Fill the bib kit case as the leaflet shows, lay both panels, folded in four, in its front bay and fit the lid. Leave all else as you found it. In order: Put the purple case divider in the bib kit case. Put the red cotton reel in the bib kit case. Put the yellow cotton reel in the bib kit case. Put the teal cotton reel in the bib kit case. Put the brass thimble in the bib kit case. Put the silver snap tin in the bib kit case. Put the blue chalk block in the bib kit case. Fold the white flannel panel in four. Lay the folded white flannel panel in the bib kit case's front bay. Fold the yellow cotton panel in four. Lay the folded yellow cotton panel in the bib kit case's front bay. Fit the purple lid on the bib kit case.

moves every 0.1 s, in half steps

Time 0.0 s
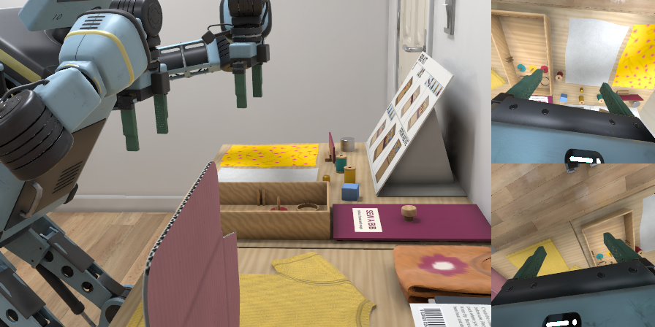C517 R452562505499600500530500595110e422542443 L498559568501600500529500596110e491538637

hold
hold
B500503501
B500506501
B501508502
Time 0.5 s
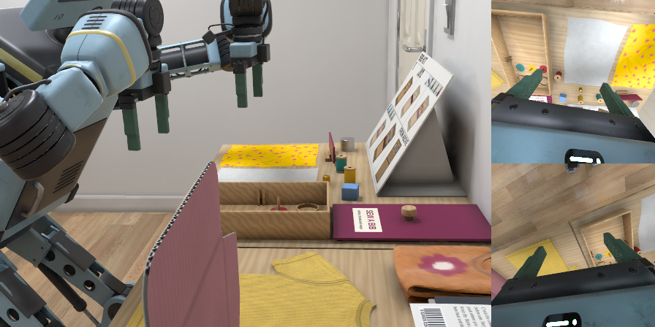C517 R452562506499600500530500595110e422542444 L499559570501600500529500596110e491538638

B501511502
B501514503
B501516504
B501519505
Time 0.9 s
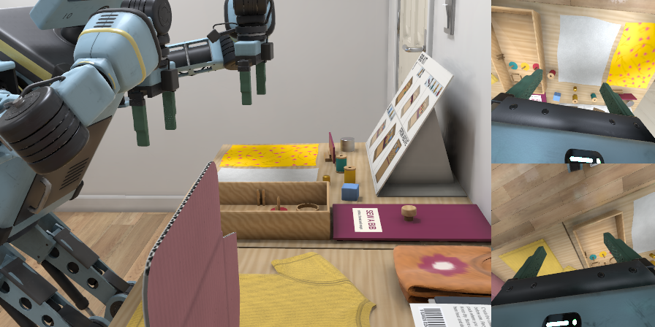C517 R455562513499600500529500596110e425542450 L501559577501600500528500596110e492538645

B501521505
B501523505
B501525505
B501528506
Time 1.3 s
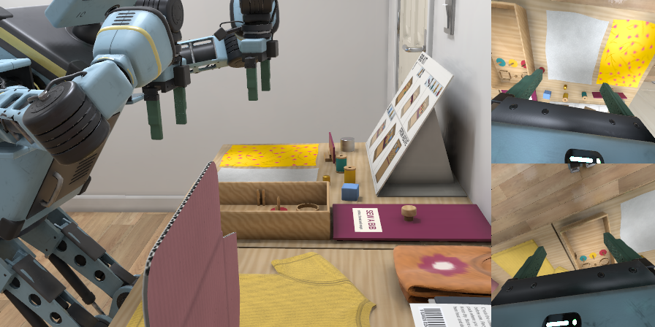C517 R460562524499600500527500596110e431542460 L505559589501600500526500596110e495538656

B502530507
B502531507
B502533507
B502534508
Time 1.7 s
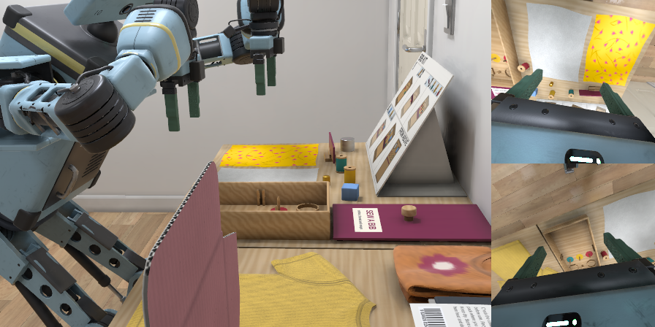C517 R466562539499600500525500597110e438542474 L509559605501600500524500597110e498538671

B502535509
B501537509
B502538508
B502539508
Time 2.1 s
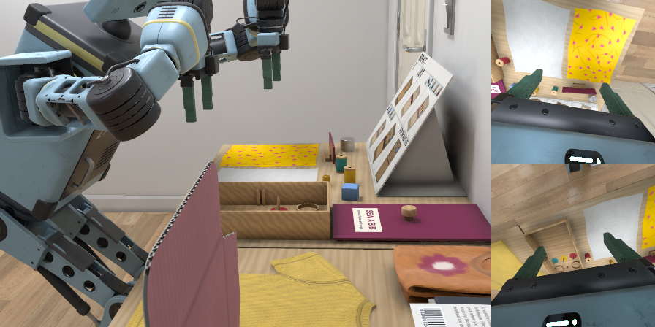C517 R472562557499600500523500597110e446542491 L514559624501600500522500598110e500538690

B502539509
B502539509
B502540509
B502540509
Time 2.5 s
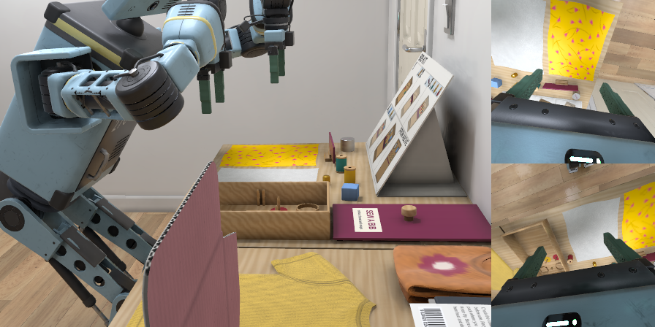C517 R479562576499600500520500598110e454542509 L518559644501600500519500598110e503538710

B502540509
B502539509
B502539509
B502538509
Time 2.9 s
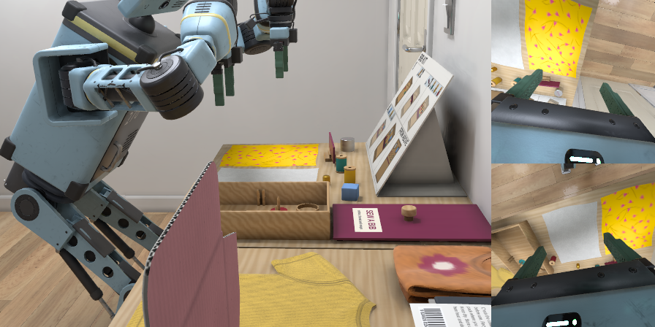C517 R484562596499600500517500599110e462542528 L522559664501600500516500599110e505538729

B502537509
B502536508
B502535508
B501534507
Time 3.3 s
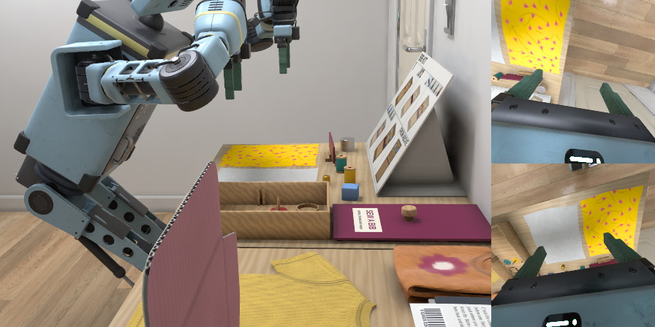C517 R489562613499600500515500599110e468542545 L525559683501600500514500599110e507538748

B501532507
B502530507
B502528507
B501526506
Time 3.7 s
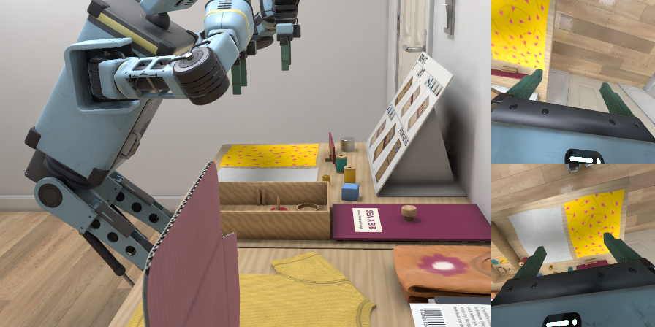C517 R493562628499600500513500599110e473542560 L528559698501600500512500599110e508538763

B501524505
B501522505
B501520505
B501517504
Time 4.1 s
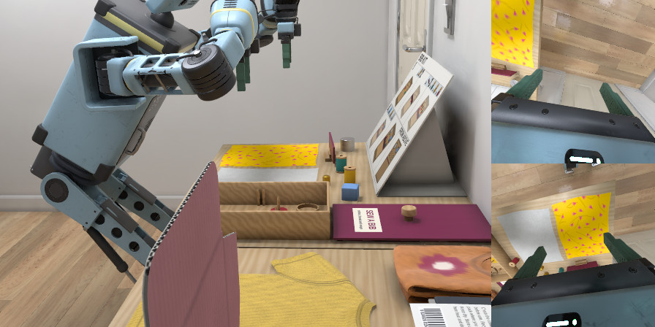C517 R495562638499600500511500599110e477542571 L529559709501600500510500599110e508538774

B501515503
B501512503
B501509502
B500506501
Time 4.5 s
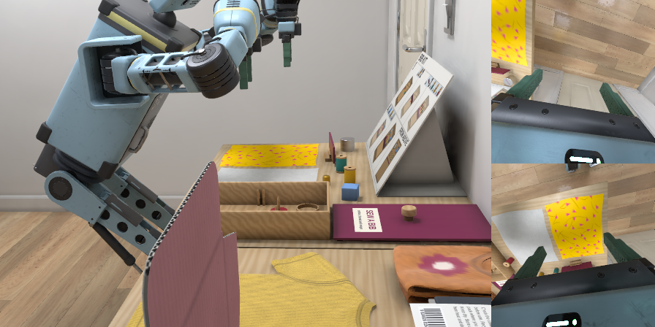C517 R496562644499600500511500599110e479542577 L530559715501600500509500600110e508538781

B500504501
hold
hold
hold
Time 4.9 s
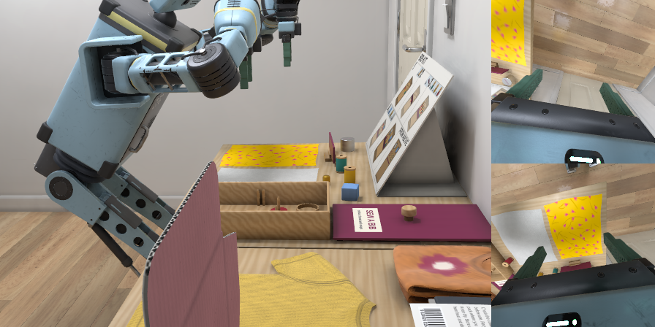C517 R497562644499600500510500599110e479542578 L530559716501600500509500600110e508538782

hold
hold
R517508495500512500460e493492491 L487508506500500500460e493492514
R534516489500526500460e487484489 L470516513500500500460e491490533
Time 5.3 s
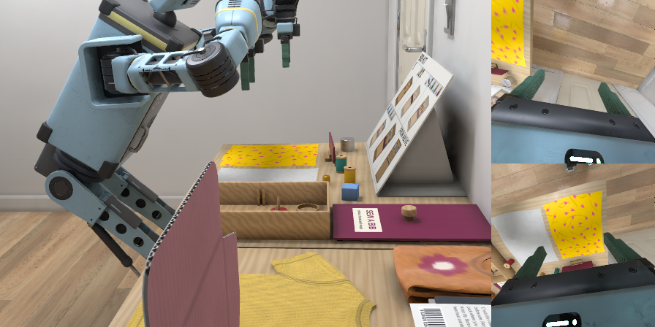C517 R499563644499600500517500599110e479541577 L528560716501600500509500600096e508537783

R543518488500534500460e489482490 L453526519500500500460e483486547
R543518488500536500500e490482492 L441534524500500500460e475478553
R544518488500538500500e491478497 L440534525500500500466e471470553
R544518488501538498460e493478495 L443530522e473476546
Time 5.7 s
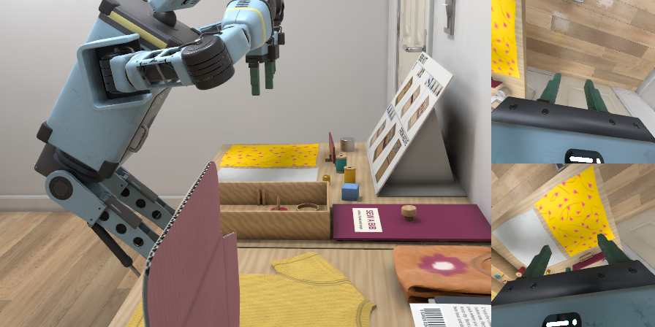C517 R509567641499600500543500590081e476537576 L516567721502600500509500600040e503532794

R545520486501536498460e494480498 L457522519e480486533
R545520486500536500460e497482501 L473514512
R549520488500536500472e504494506 L487506506
R550520490501536498500e509502510
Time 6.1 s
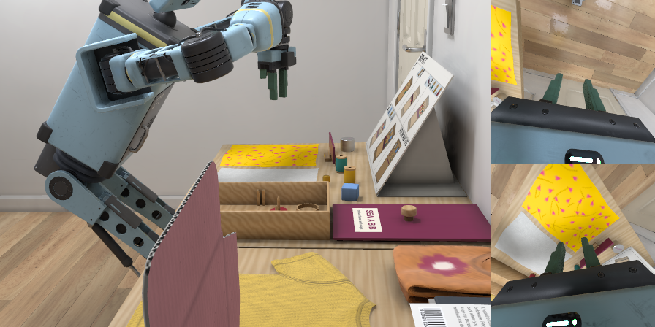C517 R519572638499600501566500575032e476534576 L510570724501600500509500600040e500531798

R548518490501536498500
R546516491501536498500
R544520490500536500500
R544520488500536500500
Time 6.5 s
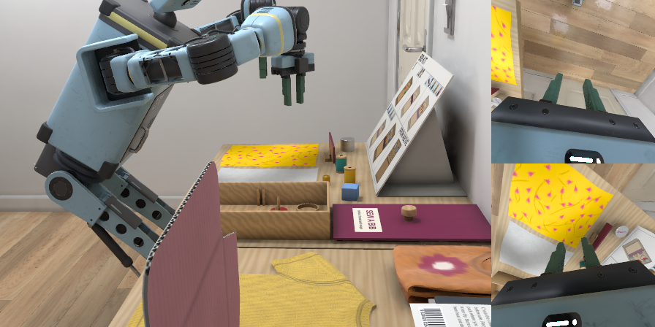C517 R529576636499600501584500554032e479536579 L510570724501600500509500600040e500531798

R545520486498536499500
R546520489498538499500
R546520489500538500500
R546520491501536498500
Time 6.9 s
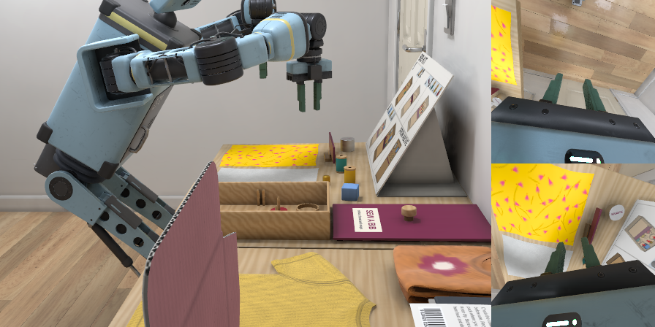C517 R539580634499600501596500528032e482537582 L510570724501600500509500600040e500531798

R544522488501536498500
R545522486500536500500
R547524487500536500500
R544526490499534497500
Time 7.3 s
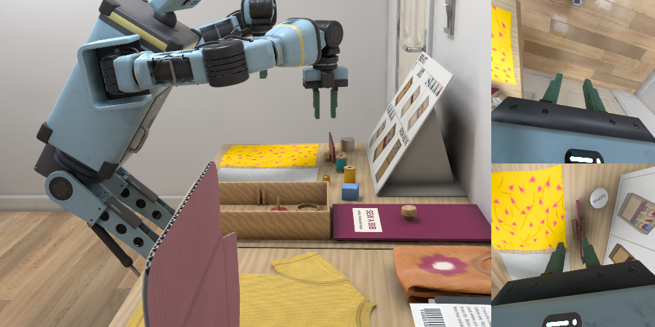C517 R549585631500600501600500501032e486540587 L510570724501600500509500600040e500531798

R529526491499524497500
R515524495500512500500
R506516496
R501508498
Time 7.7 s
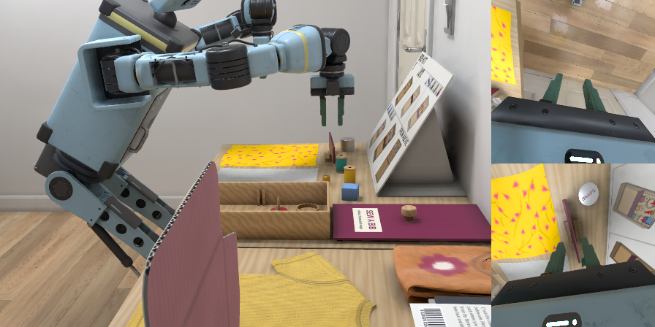C517 R552589630500600501600500493032e487542589 L510570724501600500509500600040e500531798

R500504500
hold
hold
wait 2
R496512494500502500500
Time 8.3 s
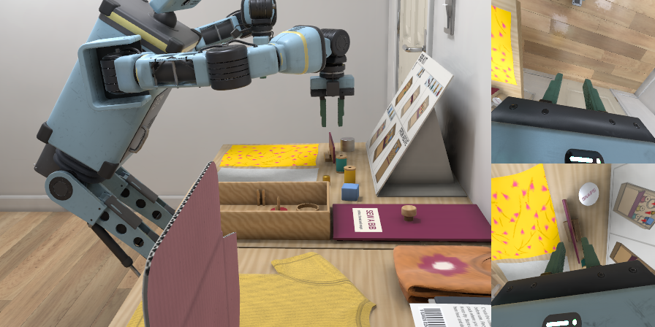C517 R552590630500600501600500493032e487542588 L510570724501600500509500600040e500531798

R491524490e492506487
R494536492e493510489
R499542496
R503542499
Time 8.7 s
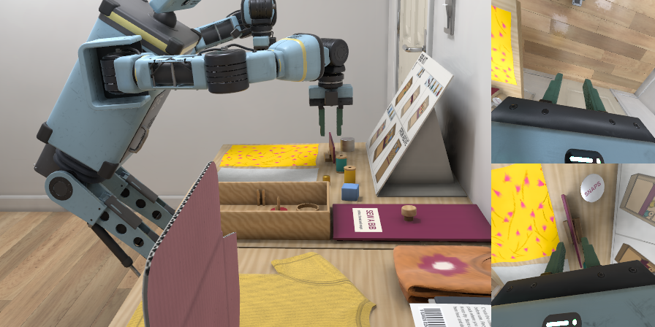C517 R551597628500600501600500492032e486545587 L510570724501600500509500600040e500531798

R502536501
R501530503
R499526502
hold
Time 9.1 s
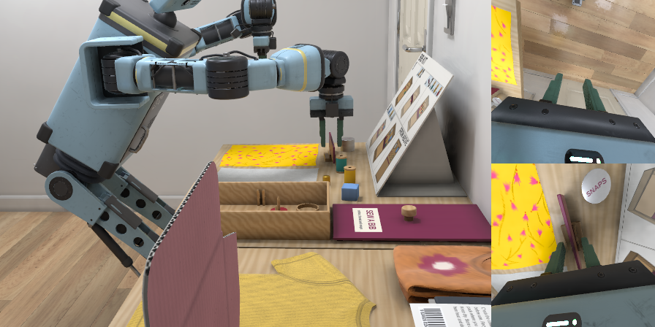C517 R551604629500600501600500492032e486548587 L510570724501600500509500600040e500531798

R500504500
hold
R500500500500500500468
hold
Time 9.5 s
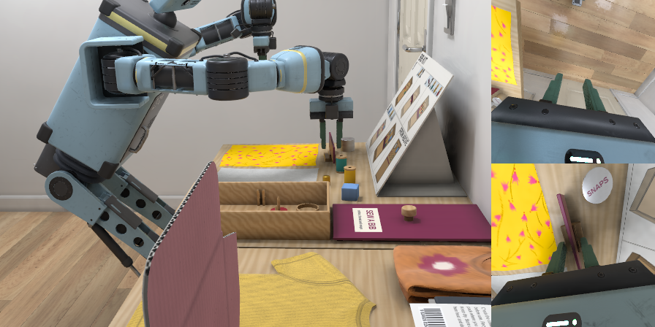C517 R551604628500600501600500492022e486548587 L510570724501600500509500600040e500531798

hold
hold
hold
hold
R500490500
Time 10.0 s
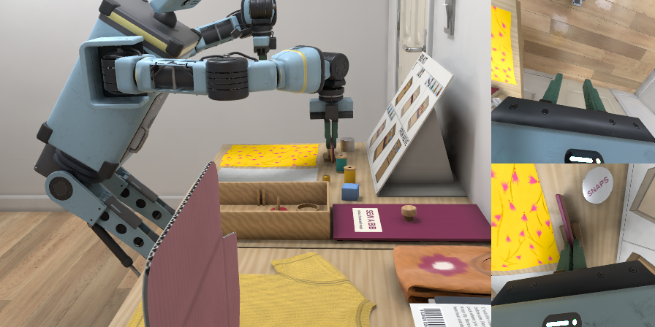C517 R551604628500600501600500492004e486548587 L510570724501600500509500600040e500531798

R499470497
R499446497
R496426499 L500500500
R491426484
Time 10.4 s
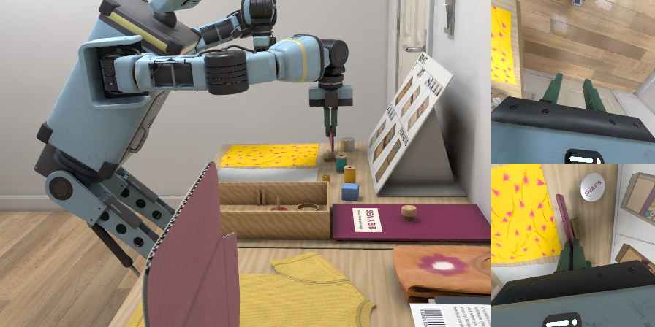C517 R551594628500600501600500492004e486543587 L510570724501600500509500600040e500531798

R477444456
R468466429500502500500
R460484414
R459494407e445494440
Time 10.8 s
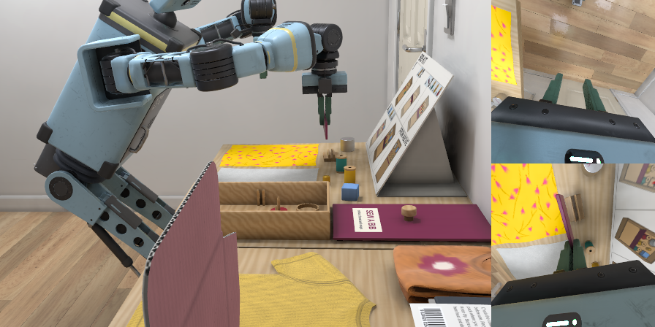C517 R545585615501600501600499491004e478540577 L510570724501600500509500600040e500531798

R457500404
R457500406500502500500
R456504408
R454502407
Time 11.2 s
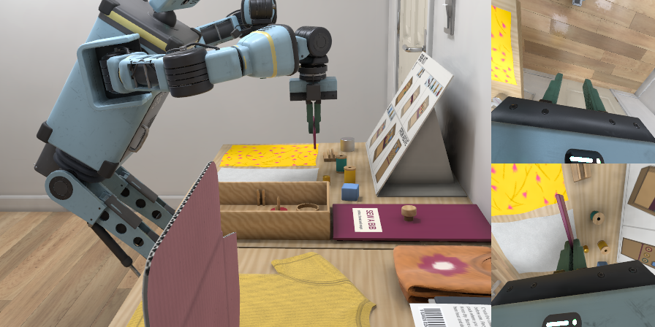C517 R535585594501600501600499491004e464541565 L510570724501600500509500600040e500531799

R454500407499502502500 L500500500
R452500407
R452500407500502500500
R450498408500502500500
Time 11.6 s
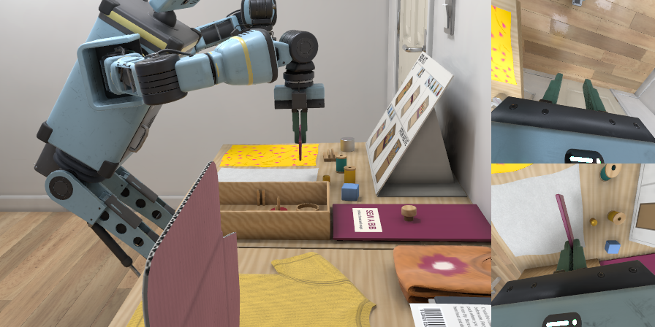C517 R525585574501600501599500489004e451543557 L510570724501600500509500600040e500531799

R447498409
R447498411500502500500
R449498412
R452498409
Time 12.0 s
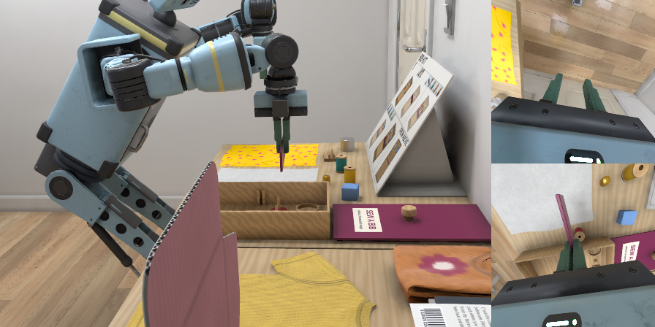C517 R514585554501600502599499488004e438544552 L510570724501600500509500600040e500531798

R453498405499502502500
R456500404
R458500409498502499500
R460506420
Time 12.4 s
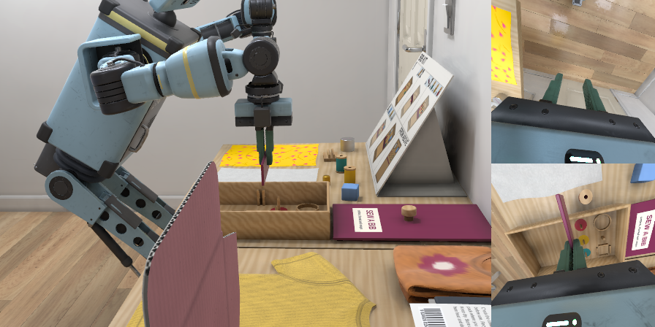C517 R504585534500600501599500487004e430545550 L510570724501600500509500600040e500531798

R469516438
R480524461
R491528484
R499524497
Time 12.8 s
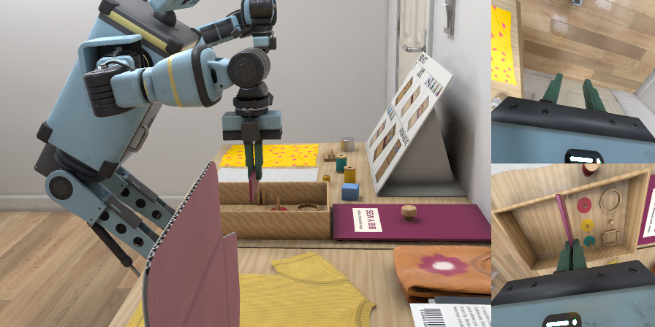C517 R499589524501600501599499487004e427546550 L510570724501600500509500600040e500531798

R502514501
hold
hold
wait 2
R500502500
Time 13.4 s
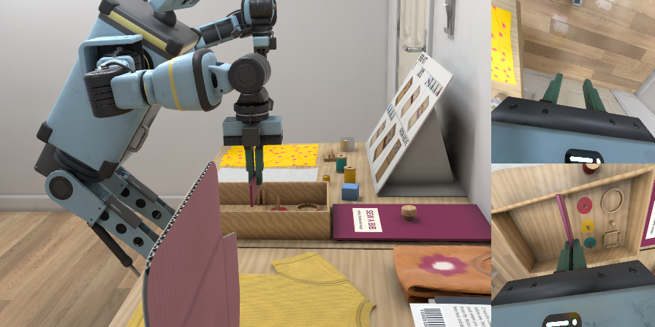C517 R499591524501600501599499487004e427546550 L510570724501600500509500600040e500531798

R501506498496502501500
R499510497491502501500
R500508500491500501500
R501504504
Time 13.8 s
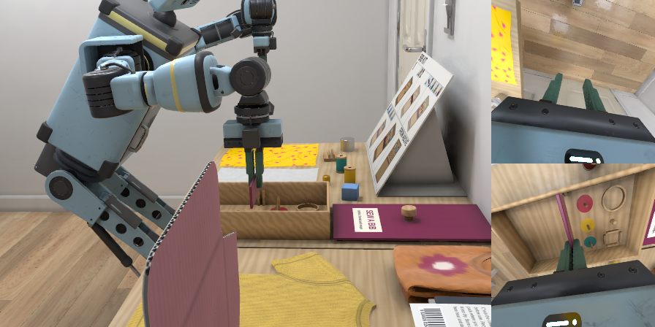C517 R499593524500600496599499486004e426546550 L510570724501600500509500600040e500531798

R502504505502500501500
R502506501506502500500
R501508498509500499500
R500510500507500498500
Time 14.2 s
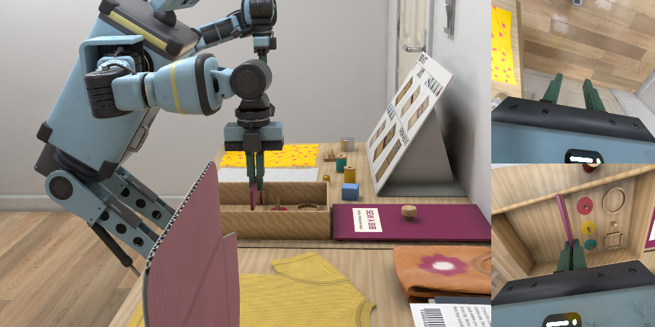C517 R500594525500600500599500486004e427547550 L510570724501600500509500600040e500531798

R500512500
R499512502
R499512502
R499512502
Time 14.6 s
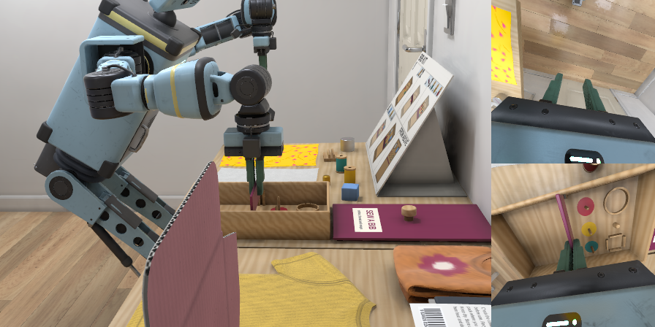C517 R499597525500600501599500486004e427547550 L510570723501600500509500600040e500531798

R500510500
R502512501
R502512501
R500512500
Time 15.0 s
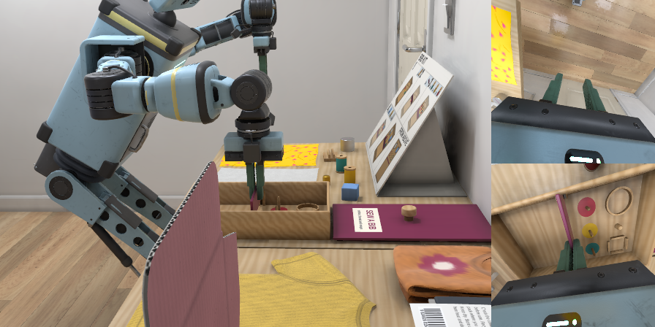C517 R500599525500600501599500486004e427548550 L510570724501600500509500600040e500531798

R500512500
R500510500
R500510500
R501512498
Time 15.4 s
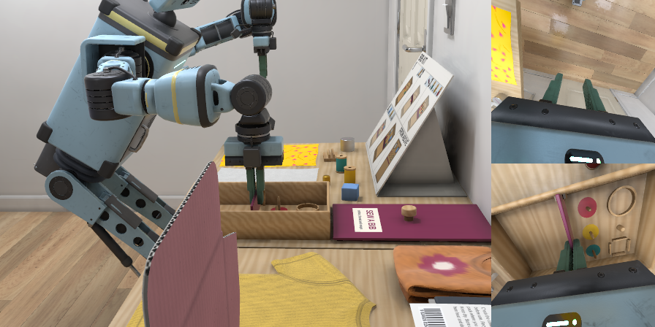C517 R500602525500600501599500486004e426548550 L510570724501600500509500600040e500531798

R501512498
R500512500
R500512500
R500512500
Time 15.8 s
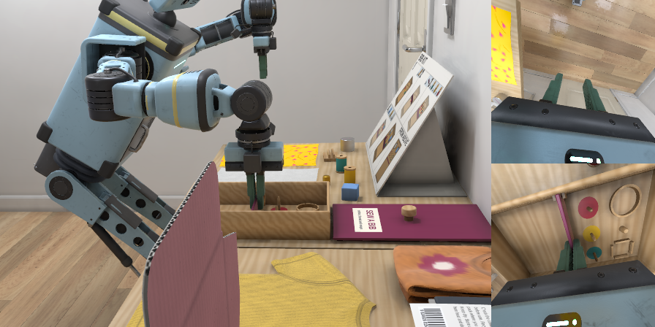C517 R499605525500600501599500486004e426548550 L510570724501600500509500600040e500531798

R501512498
R500508500
hold
hold
R500504500500500500515
